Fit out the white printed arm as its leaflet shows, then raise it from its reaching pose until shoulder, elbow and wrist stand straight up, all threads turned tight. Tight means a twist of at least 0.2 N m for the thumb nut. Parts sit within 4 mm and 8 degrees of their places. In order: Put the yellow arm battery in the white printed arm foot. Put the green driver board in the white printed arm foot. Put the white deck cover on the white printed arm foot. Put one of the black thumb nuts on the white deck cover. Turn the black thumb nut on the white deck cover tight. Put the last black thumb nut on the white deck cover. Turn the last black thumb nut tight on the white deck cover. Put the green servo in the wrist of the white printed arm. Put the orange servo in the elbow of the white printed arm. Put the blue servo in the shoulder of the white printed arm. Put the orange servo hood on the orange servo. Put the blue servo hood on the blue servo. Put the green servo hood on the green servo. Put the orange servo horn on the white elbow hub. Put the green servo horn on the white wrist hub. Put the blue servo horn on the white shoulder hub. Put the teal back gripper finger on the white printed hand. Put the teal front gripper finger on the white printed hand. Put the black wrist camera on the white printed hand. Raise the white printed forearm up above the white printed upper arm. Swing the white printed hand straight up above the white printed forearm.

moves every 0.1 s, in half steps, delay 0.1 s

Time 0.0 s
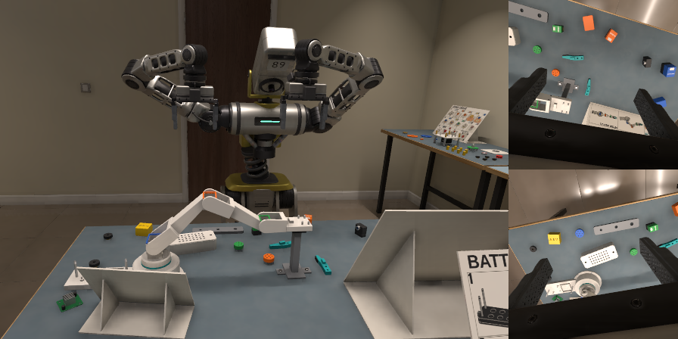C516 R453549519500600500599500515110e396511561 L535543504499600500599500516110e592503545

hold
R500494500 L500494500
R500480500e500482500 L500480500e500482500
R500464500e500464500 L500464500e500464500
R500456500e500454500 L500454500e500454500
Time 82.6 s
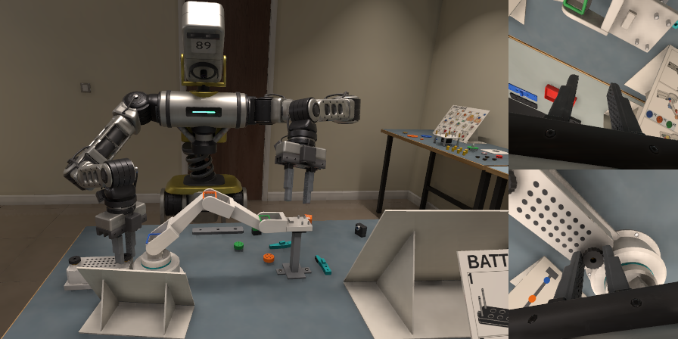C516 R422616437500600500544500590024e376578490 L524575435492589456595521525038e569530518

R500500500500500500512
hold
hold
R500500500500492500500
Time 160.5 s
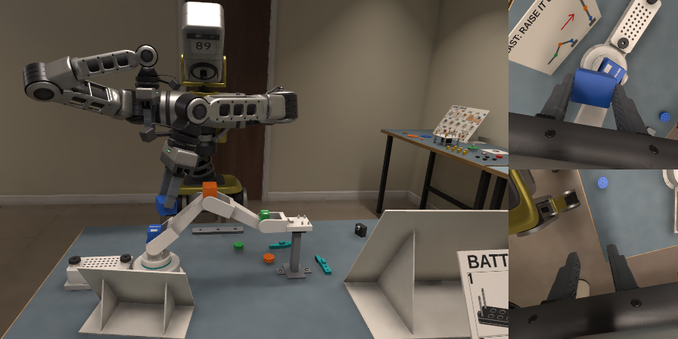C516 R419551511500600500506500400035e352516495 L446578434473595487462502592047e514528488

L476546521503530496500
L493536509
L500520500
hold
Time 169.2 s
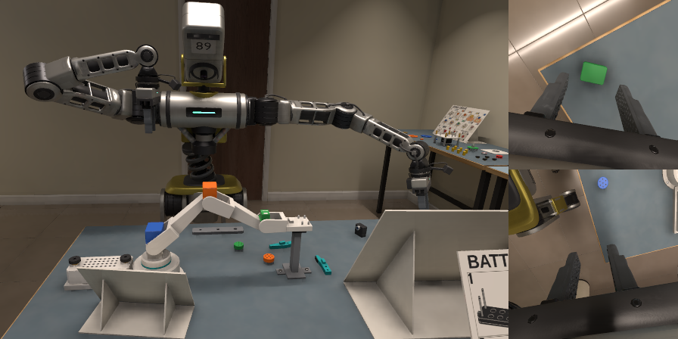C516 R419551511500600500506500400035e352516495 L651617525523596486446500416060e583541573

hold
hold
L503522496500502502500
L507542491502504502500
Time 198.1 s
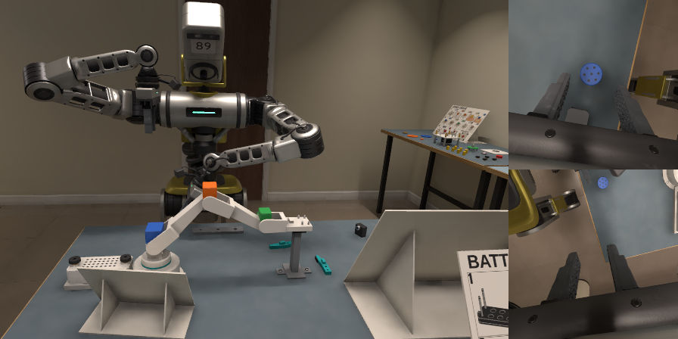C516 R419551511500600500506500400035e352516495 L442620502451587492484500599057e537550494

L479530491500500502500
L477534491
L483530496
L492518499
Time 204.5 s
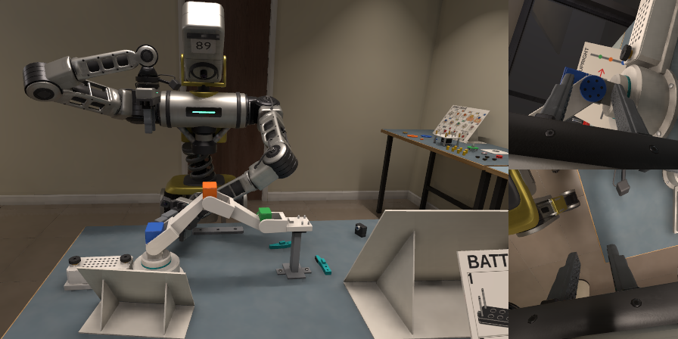C516 R419551511500600500506500400035e352516495 L438605451460495409491600499048e518566493

L540490545503532506500e588480513
L550480532505554507500e633464530
L564482526506564499500e651446548
L574490527506566485500e641438563
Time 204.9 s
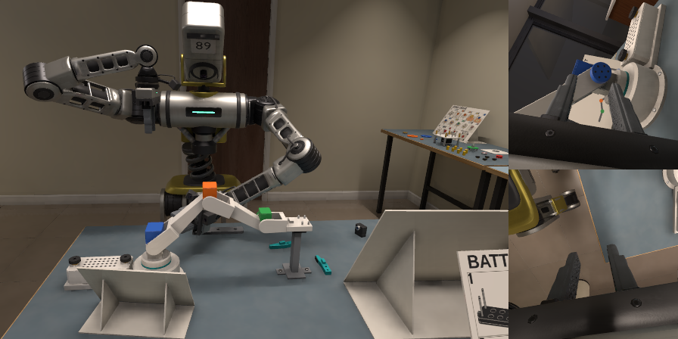C516 R419551511500600500506500400035e352516495 L447602460436496423487599505041e535562496

L588504529500558468500e627440577
L605520531492548453500e605440580
L616530528485534441500e587442582
L622536525478522436500e571448582
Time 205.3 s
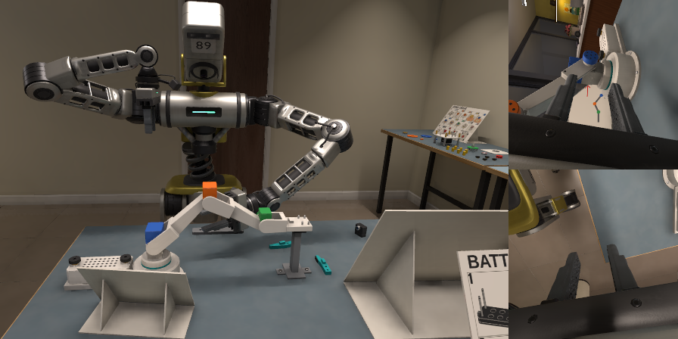C516 R419551511500600500506500400035e352516495 L467604466413515453516599502041e563549511

L627536518476510435500e559454583
L630532508474500435500
L625524498476494438500
L618518493481488444500
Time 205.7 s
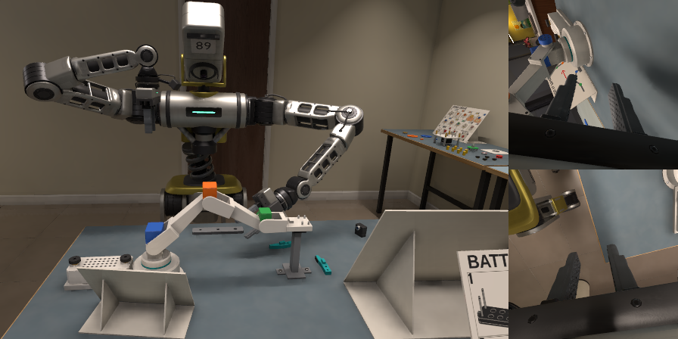C516 R419551511500600500506500400035e352516495 L495611469425545452559579484041e576540529

L614514490485482445500
L613514488489478445500
L619510485491476445500
L623506481495474442500
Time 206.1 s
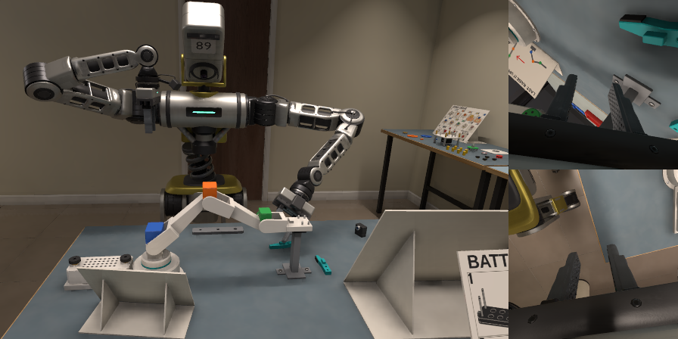C516 R420551511500600500506500400035e352516495 L519614466455564438587547486041e583544549

L620506479499470442500
L610504478503470445500
L590506477505474457500
L555516473505486475500
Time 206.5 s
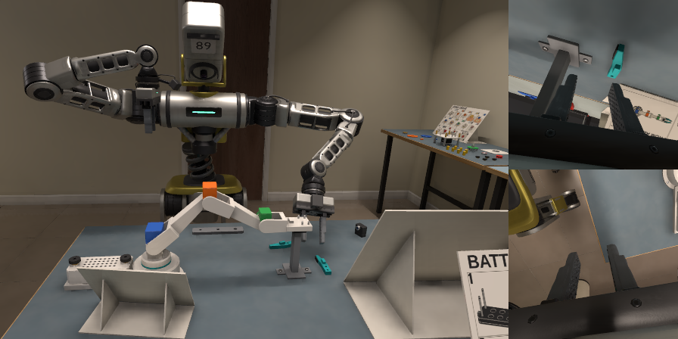C516 R419551511500600500506500400035e352516495 L544615462498574432600508505041e583545552

L521524475503494490500
L504516487
hold
hold
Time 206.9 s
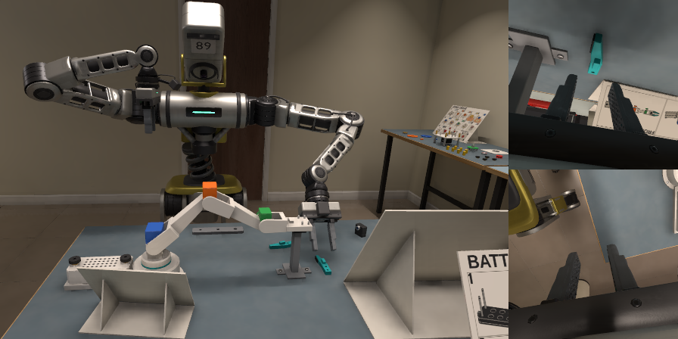C516 R419551511500600500506500400035e352516495 L548618458507574433599500510041e582546547

hold
L500502496e499494492
L502514484
L502526471500498500500
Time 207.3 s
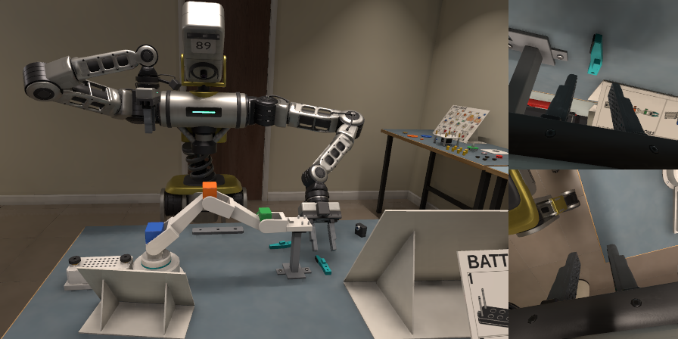C516 R419551511500600500506500400035e352516495 L549618457507574433599501510041e582546547

L504534469502498500500
L504530469
L503526475
L502520482
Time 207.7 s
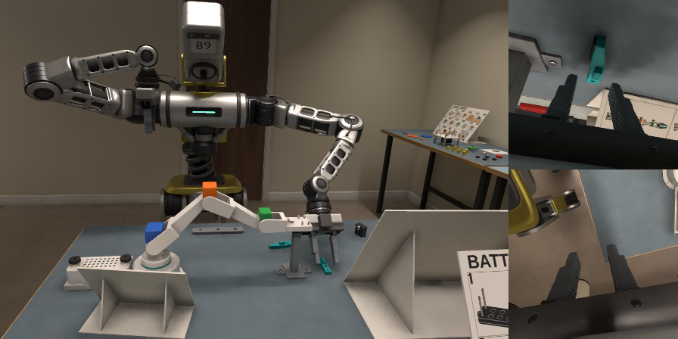C516 R419551511500600500506500400035e352516495 L549625450507575434599500511041e580548540

L501512490
L501504494
hold
L500500500
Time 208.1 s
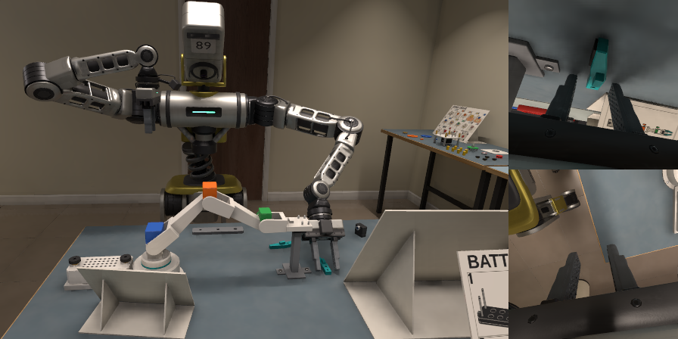C516 R419551511500600500506500400035e352516495 L550627448507575434599500511041e579550537

L500500500500500500460
hold
hold
hold
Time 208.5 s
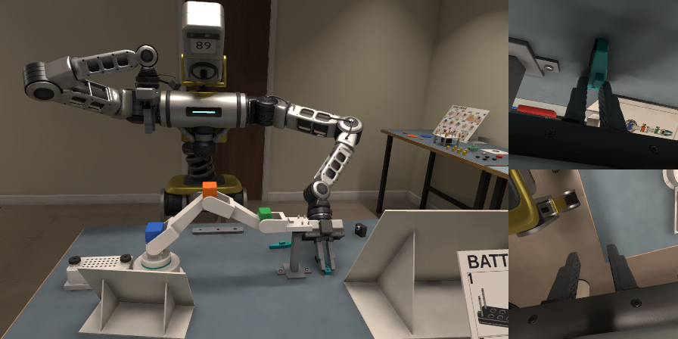C516 R419551511500600500506500400035e352516495 L550627448507575434599500511015e579550537

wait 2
L498478518500498504500
L497456537503492510500
L500444534510474529500
L505444524518454548500
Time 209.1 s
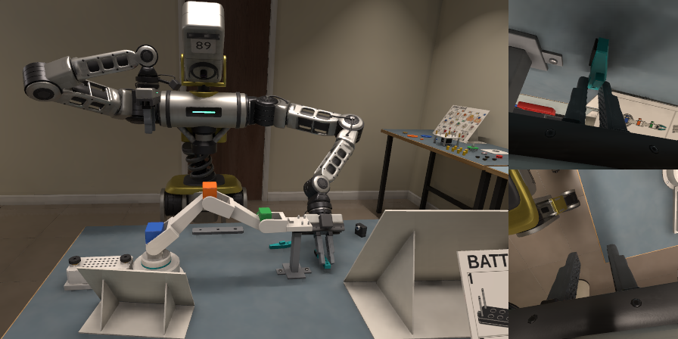C516 R419551511500600500506500400035e352516495 L549623452506576435599504514015e581548541

L506444515523442558500
L506444513525438557500
L505448511525434555500
L503450510527432551500
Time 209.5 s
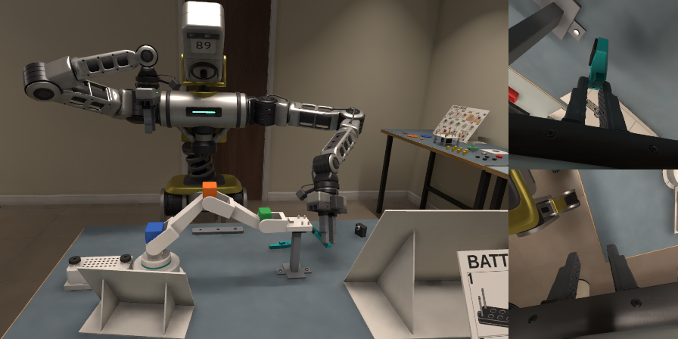C516 R419551511500600500506500400035e352516495 L550611456498586449578533553015e582542546

L499452508528430549500
L497452506528428545500e498484484
L497456506527426541500e498484484
L497460504529426539500e498488482
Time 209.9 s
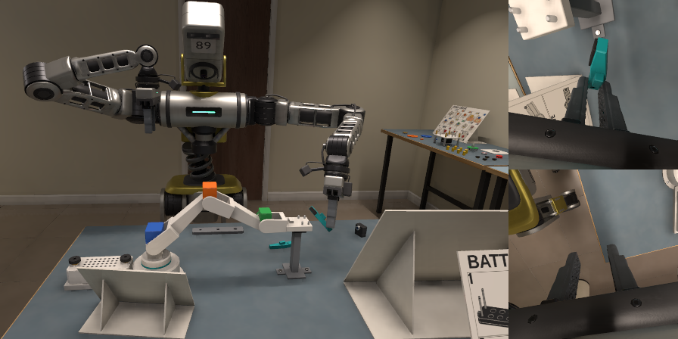C516 R419551511500600500506500400035e352516495 L550600458488593464525538589015e582540544

L494462503529424537500e494492481
L492464499531422534500e494490481
L490468499530420532500e494488481
L488472498530420531500
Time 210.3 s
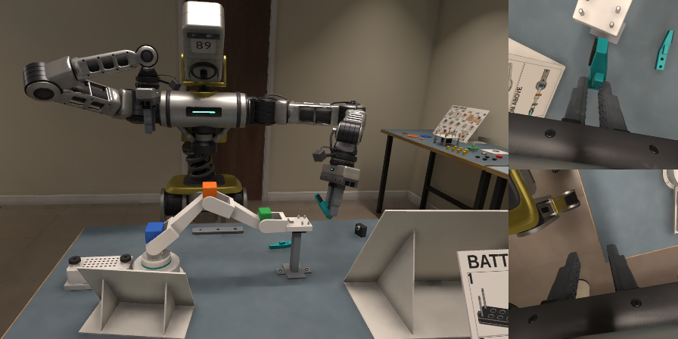C516 R419551511500600500506500400035e352516495 L549591459479595476464515592015e581537541

L487474496530418529500
L485476494532418526500
L483480492533420526500
L481484490533420526500
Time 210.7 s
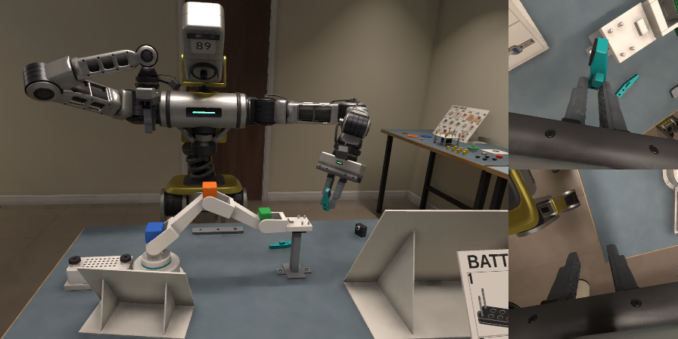C516 R419551511500600500506500400035e352516495 L546585458471594483417484554015e580535537

L480488488533418526500
L480488488535418524500
L478490487537420526500e492488481
L476492485537422526500e491490479
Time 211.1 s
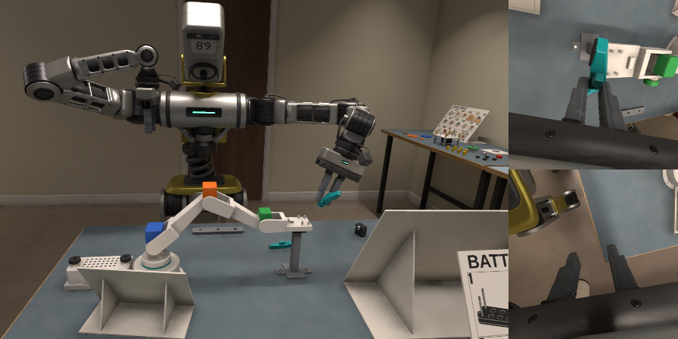C516 R419551511500600500506500400035e352516495 L542582456462592488408461492015e578535533

L478494483540424527500
L477498481542424527500
L475500481546426527500
L475500481548428528500
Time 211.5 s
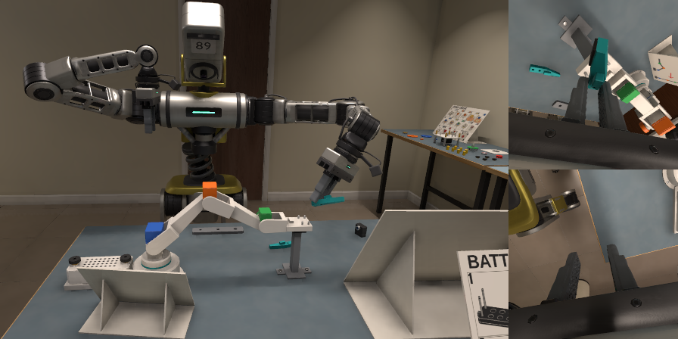C516 R419551511500600500506500400035e352516495 L537581452451587490439458433015e576534529

L475502479550430528500
L477506479550434526500
L480508482543444523500
L484512486534456518500
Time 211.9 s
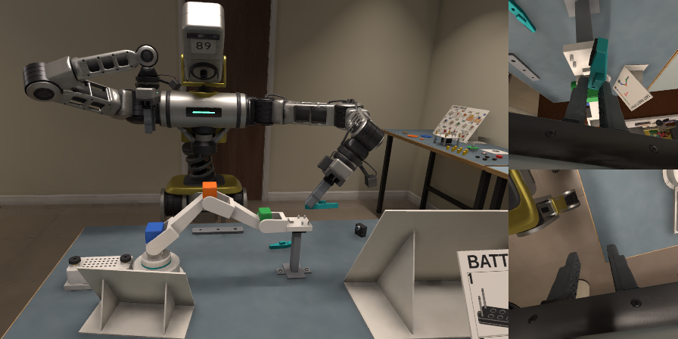C516 R419551511500600500506500400035e352516495 L532582447439579492490483402015e574535524

L491522493522476511500
L496530499
L498520500
L500508500
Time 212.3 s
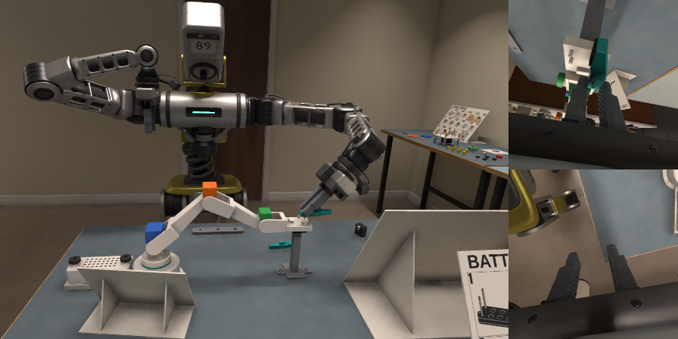C516 R419551511500600500506500400035e352516495 L529586446434575493511500401015e572538522

L500500500500498500500
hold
hold
hold
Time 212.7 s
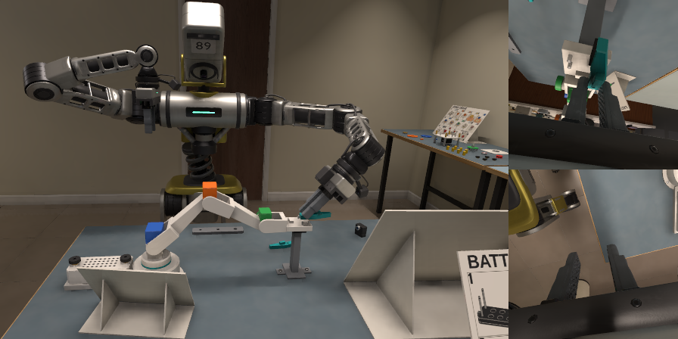C516 R419551511500600500506500400035e352516495 L529587446434575492512500401015e572538522

L501502496
L501506494
L500510496
L500510498500498500500
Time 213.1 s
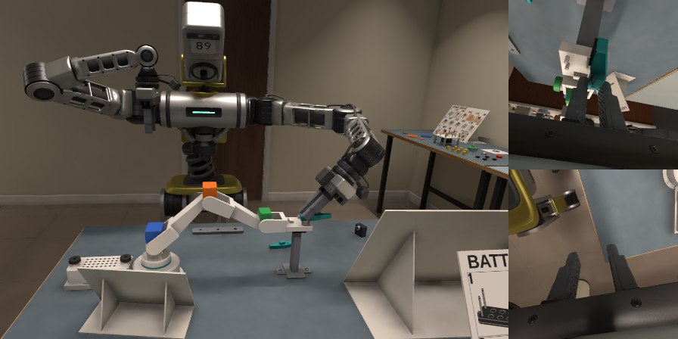C516 R419551511500600500506500400035e352516495 L529588445434575492512500401015e572538521

L502510500
L502510502
L502512500
L502516500502500500500
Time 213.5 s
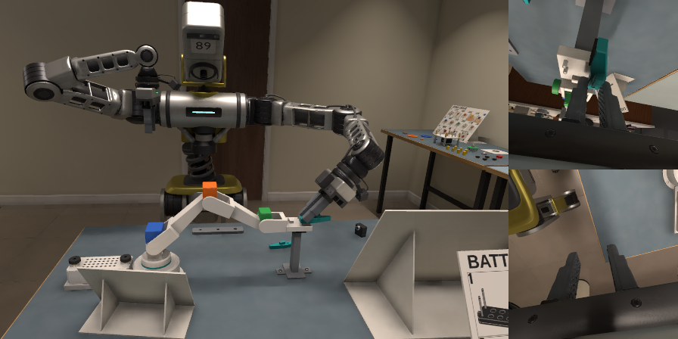C516 R419551511500600500506500400035e352516495 L529589445434574492512500401015e572539521

L502514500
L502510500
L502514500
L502518500
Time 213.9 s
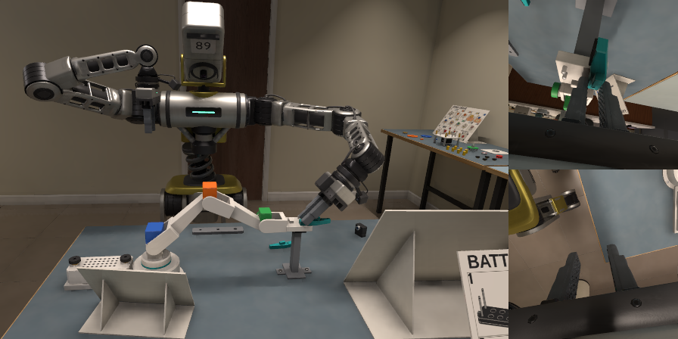C516 R419551511500600499506500400035e352516495 L529591445433574492512500401015e572540521

L502522500
L502526500
L502502498500500500500
L502502498502500498500
hold
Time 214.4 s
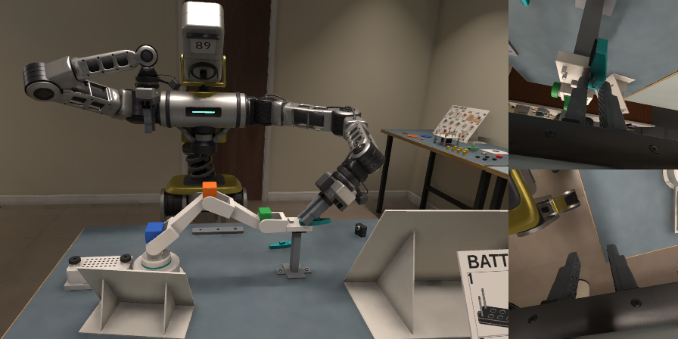C516 R419551511500600499506500400035e352516495 L529591445433574492512500401015e572540521

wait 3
L502502500
L502500500
hold
hold
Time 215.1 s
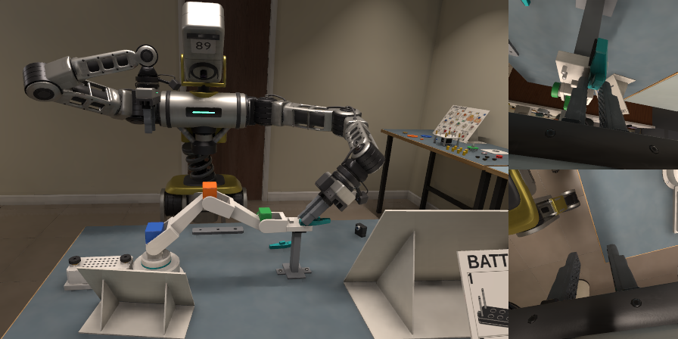C516 R419551511500600500506500400035e352516495 L529591445433574492512501401015e572540521

L502500500500500498517
hold
hold
hold
L508488501
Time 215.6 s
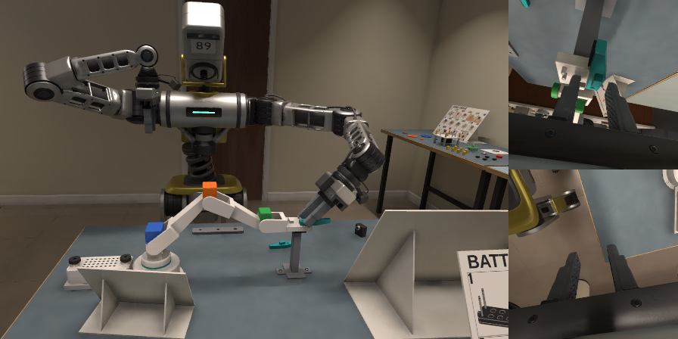C516 R420551511500600500506500400035e352516495 L530591445434574492512500401032e572540521

L529466504
L540458511491512495500
L533470520476534485500
L518488528463554476500
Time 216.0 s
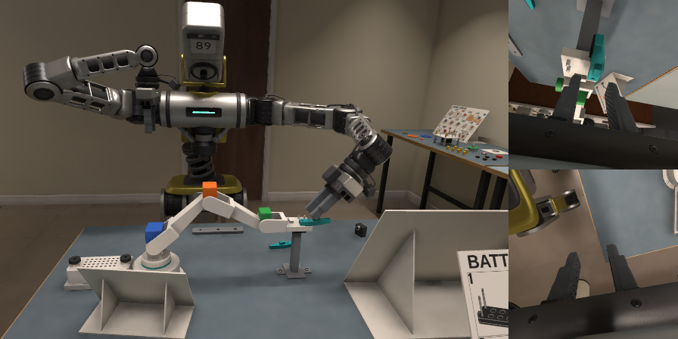C516 R419551511500600500506500400035e352516495 L535585446435575492509498400032e573538523

L504502532458566473500
L496508533458572473500
L494512531461576475500
L492516531463580476500
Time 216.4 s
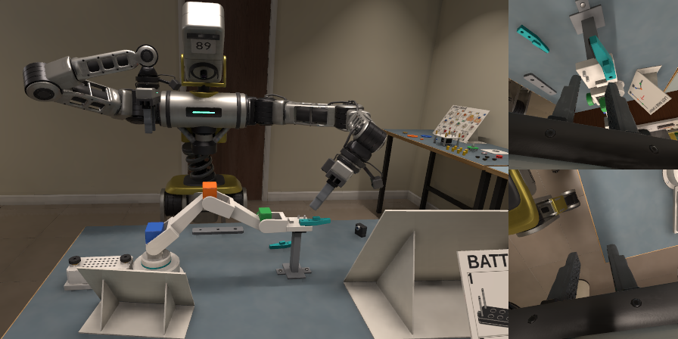C516 R419551511500600500506500400035e352516495 L536585452447585496461472412032e575536526

L488520534467582480500
L486524534471582481508e503498508
L484528536471584481500e503496506
L485532538474586483500
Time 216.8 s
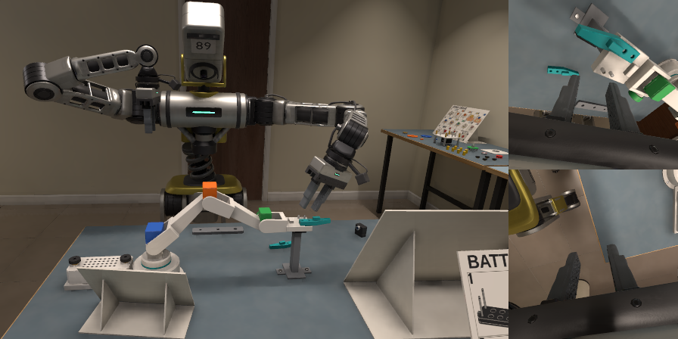C516 R419551511500600500506500400035e352516495 L534589460460592502416464460040e576536528

L485536542476586483500
L487542544478584483500
L488548546480584482500
L488556550481584480500
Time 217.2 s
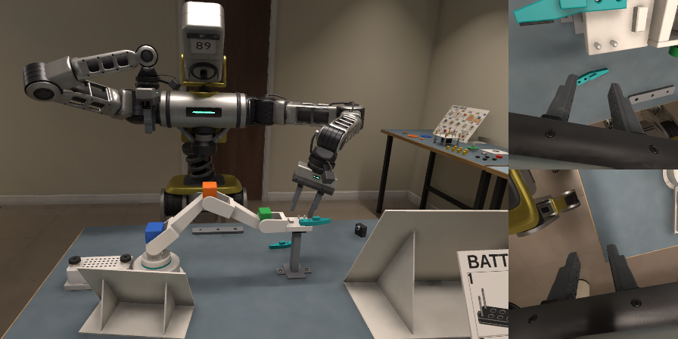C516 R419551511500600500506500400035e352516495 L531597469475597505407475525040e577538530

L490560550483584478500
L492562549485580478500e503510508
L493560543489570479500e500510502
L496554533494550485500e498510496
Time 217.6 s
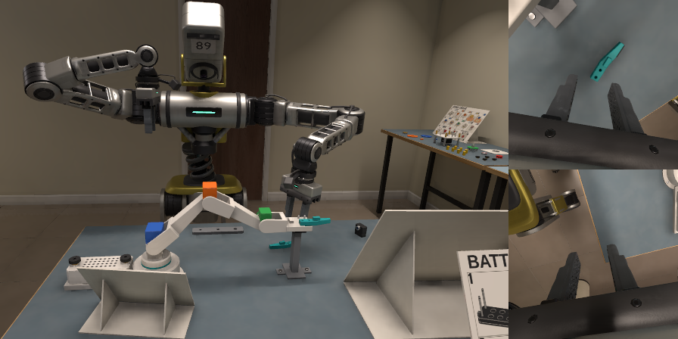C516 R419551511500600500506500400035e352516495 L529609480493600502438494578040e578540533

L498548516497524492500
L499534504500508498500
hold
L500502500
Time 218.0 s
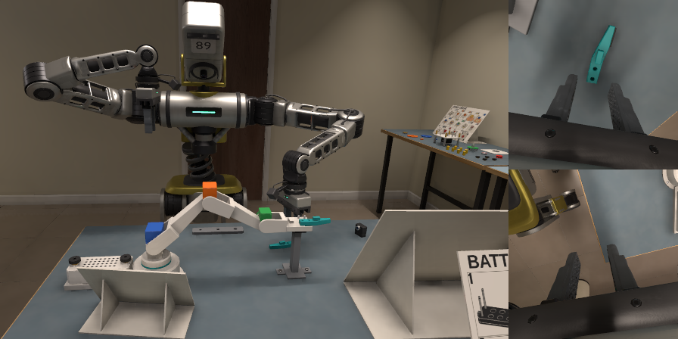C516 R419551511500600500506500400035e352516495 L529620484501600499458501591040e578543532

hold
hold
L500520500
L498540500
L498544500500498502500
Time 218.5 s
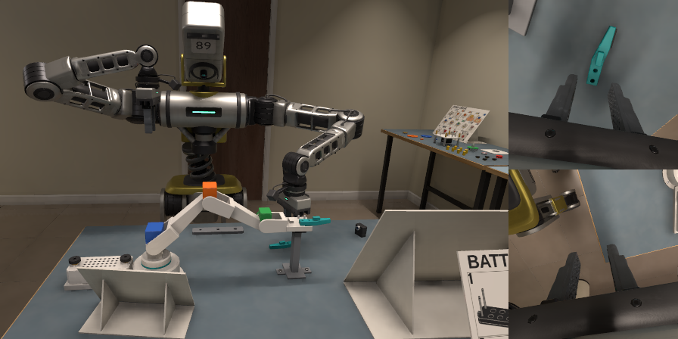C516 R419551511500600500506500400035e352516495 L529621484500600499458501591040e577543531

L500534500
L500520500
hold
hold
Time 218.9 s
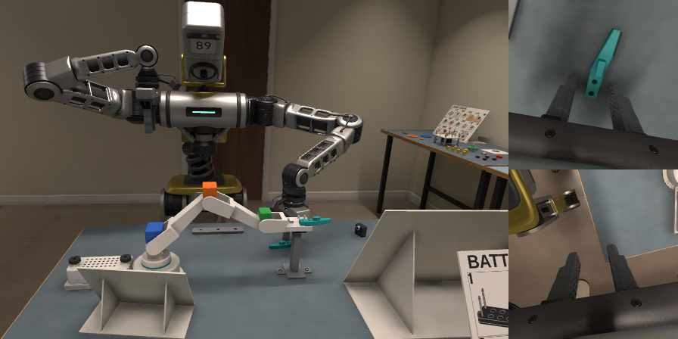C516 R419551511500600500506500400035e352516495 L528629484500600500457500590040e576546530

L500500500500500500460
hold
hold
hold
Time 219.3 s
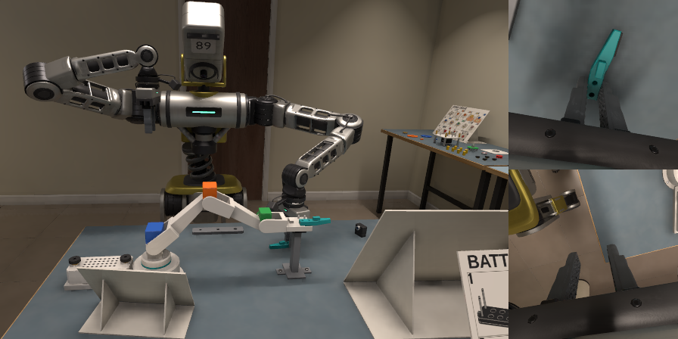C516 R419551511500600500506500400035e352516495 L528629484500600500457500590015e576547530

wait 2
L500472500500498500500
L500448500498490498500
L504446501497462494500
L508458503499434490500
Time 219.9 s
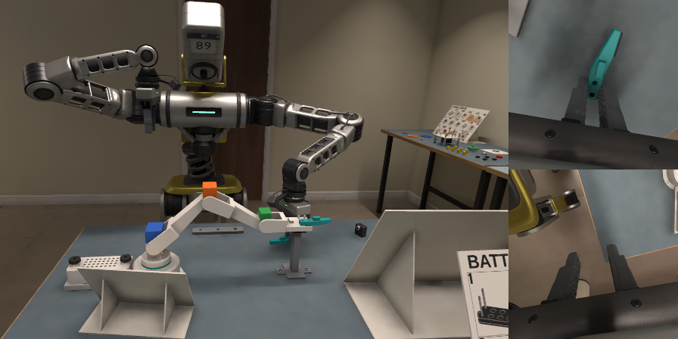C516 R419551511500600500506500400035e352516495 L528623484500600499454501589015e577545531

L510464503497418488500e502486500
L510464501495414491500e500486498
L506462501495412495500e500490500
L504460500494410497500e500490500
